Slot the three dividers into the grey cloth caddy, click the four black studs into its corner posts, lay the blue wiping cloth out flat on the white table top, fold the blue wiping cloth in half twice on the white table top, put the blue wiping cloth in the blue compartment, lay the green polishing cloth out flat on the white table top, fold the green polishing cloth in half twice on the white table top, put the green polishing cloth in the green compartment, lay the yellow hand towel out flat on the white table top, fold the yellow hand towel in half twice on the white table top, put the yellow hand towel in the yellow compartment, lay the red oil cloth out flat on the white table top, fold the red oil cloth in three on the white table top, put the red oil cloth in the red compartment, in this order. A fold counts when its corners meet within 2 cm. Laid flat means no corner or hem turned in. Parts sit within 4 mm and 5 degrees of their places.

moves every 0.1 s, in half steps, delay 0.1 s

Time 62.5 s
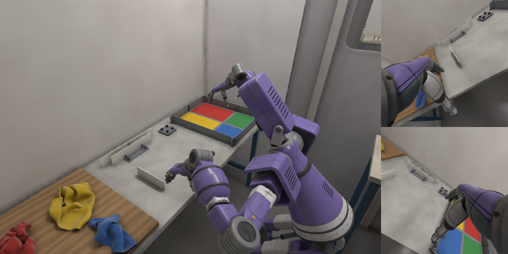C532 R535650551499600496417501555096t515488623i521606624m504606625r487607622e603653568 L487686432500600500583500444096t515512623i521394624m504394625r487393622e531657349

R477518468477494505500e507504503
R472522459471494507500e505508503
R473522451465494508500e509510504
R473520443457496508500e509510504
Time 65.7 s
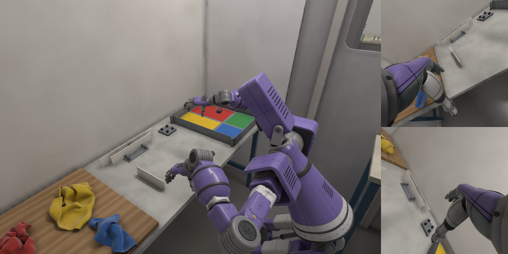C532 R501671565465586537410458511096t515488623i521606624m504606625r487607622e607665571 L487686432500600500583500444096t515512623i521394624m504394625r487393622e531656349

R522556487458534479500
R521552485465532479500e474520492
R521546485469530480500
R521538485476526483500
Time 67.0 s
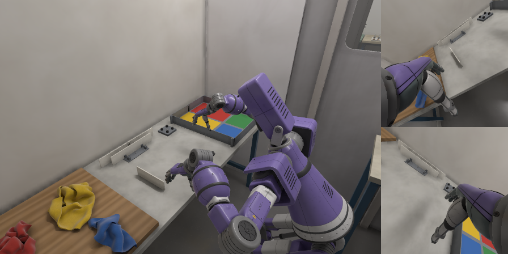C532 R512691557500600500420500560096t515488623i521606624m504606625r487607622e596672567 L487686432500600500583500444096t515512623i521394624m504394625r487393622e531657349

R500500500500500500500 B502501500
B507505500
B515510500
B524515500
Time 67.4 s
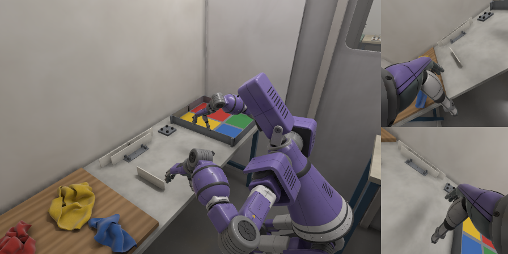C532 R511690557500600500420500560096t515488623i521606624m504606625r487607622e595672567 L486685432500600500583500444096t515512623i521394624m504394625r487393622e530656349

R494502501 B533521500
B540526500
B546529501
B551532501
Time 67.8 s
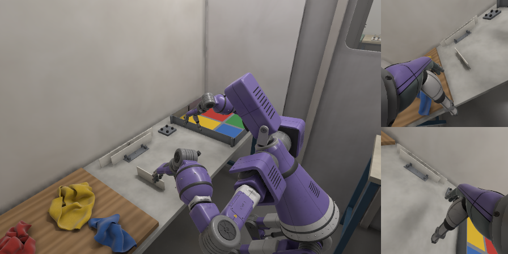C532 R495691558500600500420500560096t515488623i521606624m504606625r487607622e579672568 L470685433500600500583500444096t515512623i521394624m504394625r487393622e514656350

B554534500
B555535500
B555536500
B555536501
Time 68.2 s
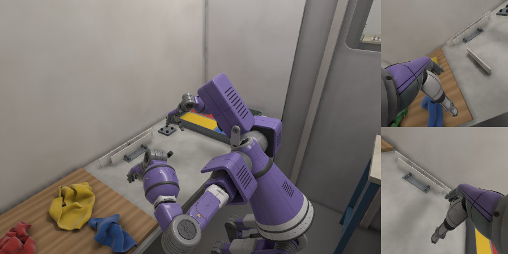C532 R467691559500600500420500560096t515488623i521606624m504606625r487607622e552672569 L442686433500600500583500444096t515512623i521394624m504394625r487393622e487657351

B553534501
B550532500
B544528500
B539525500
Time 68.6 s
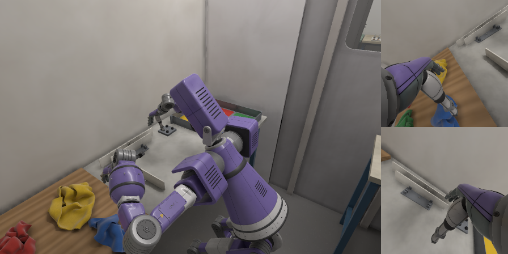C532 R438691559500600500420500560096t515488623i521606624m504606625r487607622e524672570 L414686434500600500583500444096t515512623i521394624m504394625r487393622e459657351

B531520500
B523515500
B515509500
hold
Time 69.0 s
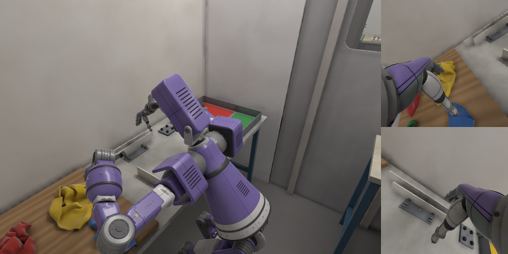C532 R421691559500600500420500560096t515488623i521606624m504606625r487607622e506672570 L397686434500600500583500444096t515512623i521394624m504394625r487393622e442657351

hold
hold
hold
hold
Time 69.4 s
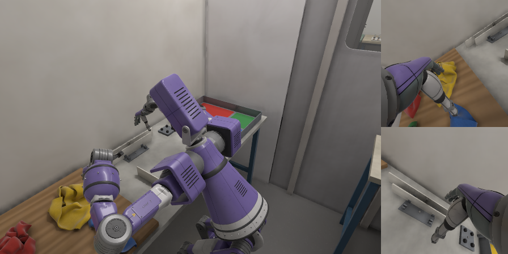C532 R421690560500600500420500560096t515488623i521606624m504606625r487607622e505672570 L396686435500600500583500444096t515512623i521394624m504394625r487393622e440657352

hold
hold
hold
R487508505t500504501i500496501m500495500r500495500
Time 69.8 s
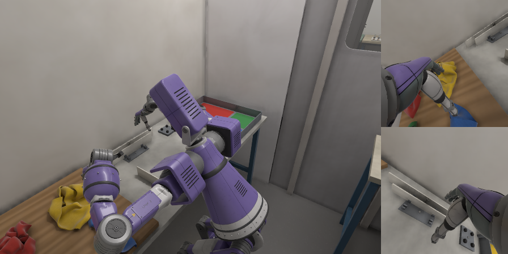C532 R420691560500600500420500560096t515488623i521606624m504606625r487607622e505672570 L396686434500600500583500444096t515512623i521394624m504394625r487393622e440657352

R474518510t500508502m500498500r500494500
R461528517t500501500i500499500r500499500
R452532523t500503500i500496500m500495500r500496500
R451538527t500507500i500491500m500489500r500491500
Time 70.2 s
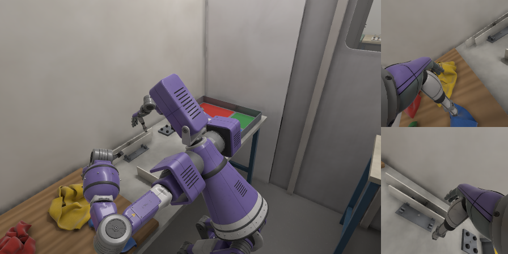C532 R414695563500600500420501559096t515493624i521602625m504604625r488603622e502674569 L396686434500600500583500444096t515512623i521394624m504394625r487393622e440657352

R451540527t500513500i500487500m500488500r500488500
R450542525t500512500i500488500m500488500r500488500
R452542523t500512500i500487500m500488500r500488500
R457540520t500513500i500487500m500488500r500488500
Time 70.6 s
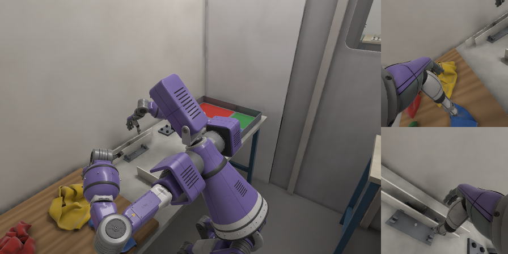C532 R403704568501600500420501559068t515505624i521587625m504589625r488589622e495676565 L396686434500600500583500444096t515512623i521394624m504394625r487393622e440657352

R467536516t500513500i500488500m500488500r500488500
R476540513t500511500i500488500m500488500r500488500
R482548512t500509500i500489500m500488500r500488500e492514493
R489544505t500509500i500495500m500495500r500495500
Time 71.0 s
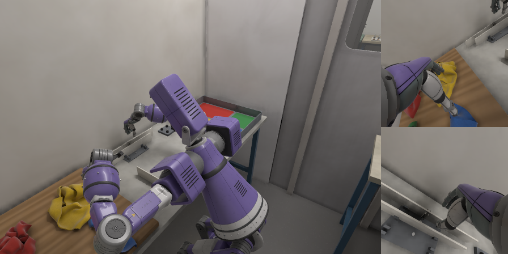C532 R396713572501600500420501559038t515520624i521572625m504574625r488573622e490679561 L396686434500600500583500444096t515512623i521394624m504394625r487393622e440657352

R494528499t500503500i500496500m500495500r500495500
R498514498t500503500r500498500
Rt500506498i500495499m500497499
Rt501513497i500492498m500496499
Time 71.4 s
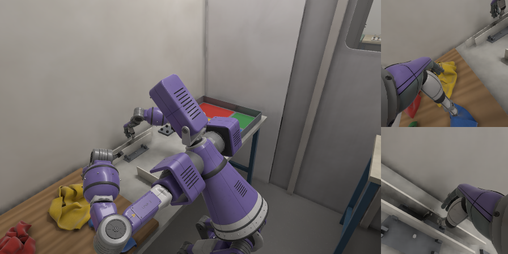C532 R395718572500600500420500560026t515526624i521566625m504567625r488567622e489682560 L396686434500600500583500444096t515512623i521394624m504394625r487393622e440657352

Rt500501500i500501500m500499500
R500504502
R500520500
R500536500t500497501
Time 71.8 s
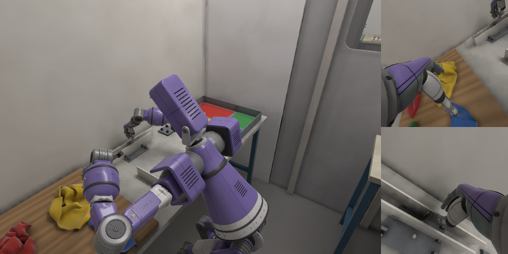C532 R395719572500600500420500560021t515529624i521565625m504566625r488567622e489682560 L396686434500600500583500444096t515512623i521394624m504394625r487393622e440657352

R500544500m500501500
R500540502t500499500
R500526500
hold
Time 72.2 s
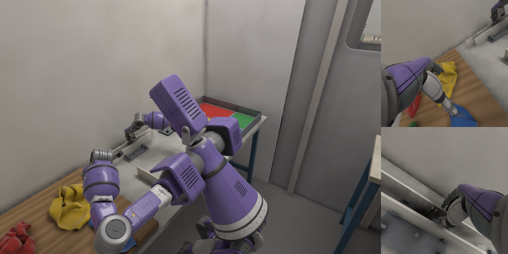C532 R395728572500600500420500560024t515527624i521566625m504566625r488567622e490686560 L396686435500600500583500444096t515512623i521394624m504394625r487393622e440657352

hold
hold
Rt500505500i500496500m500495500r500495500
hold
Ri500496500m500495500r500495500
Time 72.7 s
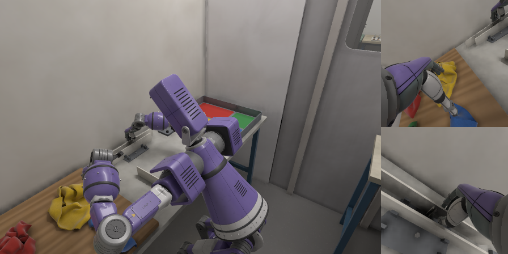C532 R395728572500600500420500560020t515529624i521564625m504564625r488565622e490687560 L396686434500600500583500444096t515512623i521394624m504394625r487393622e440657352

Rt500504500i500496500m500495500r500495500
Rt500504500i500496500m500495500r500495500
Ri500496500m500495500r500494500
Rt500504500i500495500m500495500r500494500
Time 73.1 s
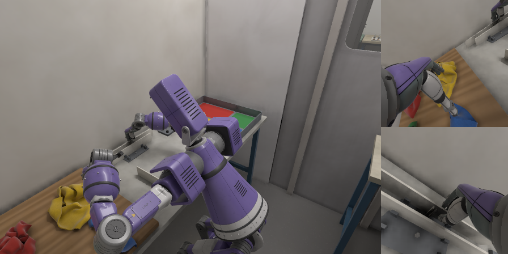C532 R395728572500600500420500560009t515535624i521559625m504558625r488558622e490687560 L396686434500600500583500444096t515512623i521394624m504394625r487393622e440657352

Rt500504500i500495500m500495500r500494500
Rt500504500i500495500m500495500r500495500
Rt500499500i500495500m500499500r500499499
Rt500508498i500497499m500498499r500498499
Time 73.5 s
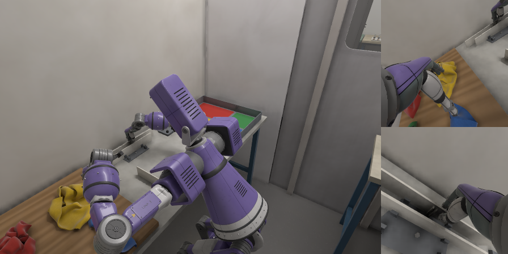C532 R395728572500600500420500559003t515536625i521554626m504553626r487553622e490687560 L396686434500600500583500444096t515512623i521394624m504394625r487393622e440657352

Rt502522491i499490495m500494496r501496498
Rt504535482i499484491m501490494
Rt505537480i499481490m501489494r501495498
hold
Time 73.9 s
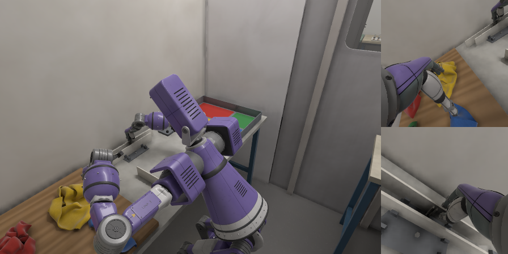C532 R395728572500600500420500559000t516539624i523553625m504553625r488553622e490687560 L396686434500600500583500444096t515512623i521394624m504394625r487393622e440657352

R498494500t504535481r501494497
R498488500
R498480500
R498474502
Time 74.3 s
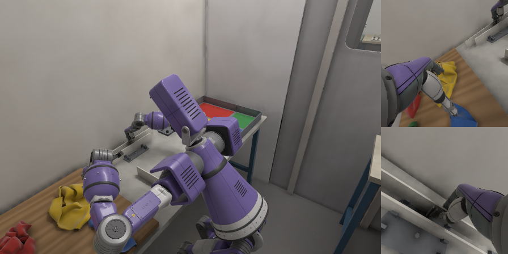C532 R394727572500600500419500559000t515539624i519553624m504553625r488553622e490686560 L396686435500600500583500444096t515512623i521394624m504394625r487393622e440657352

R498470502
R502468500
R505460497r500495498
R511450495e508474510
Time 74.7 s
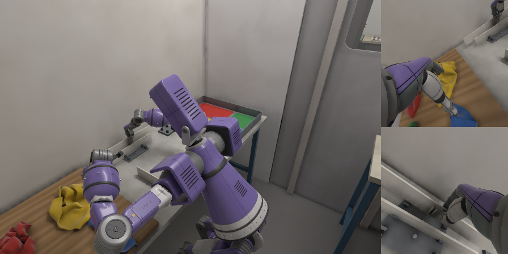C532 R395720572500600500419500559000t516540624i519554625m504552625r488551621e489684560 L396686435500600500583500444096t515512623i521394624m504394625r487393622e440657352

R515440493i501478489r500499500
R518432490
R518438488
R514450491
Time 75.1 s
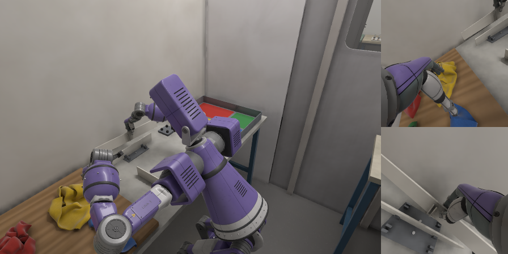C532 R398707570500600500420500560000t517540624i520555625m504552625r488550621e491678562 L396686435500600500583500444096t515512623i521394624m504394625r487393622e440657352

R509472496t502533482
hold
hold
R500500498
